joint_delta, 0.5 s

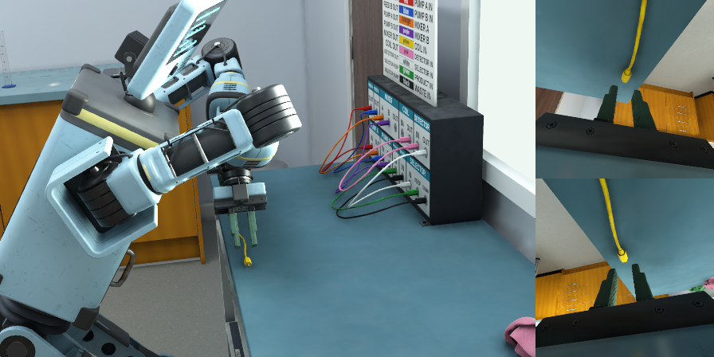R joints 147 13 -113 128 -68 101 15, 328 -160 908, 1 -64 -77, 100 1 0, 24. L joints 149 31 -118 139 -77 104 9, 327 258 909, 0 65 -76, -100 0 1, 24. Torso joints 341. Base. Camera 216 -1647 1540, 11 94 -32, 99 -13 -6

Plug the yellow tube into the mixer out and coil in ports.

R467499468506456476518500 L468492461500447474516500 T499 B500500500
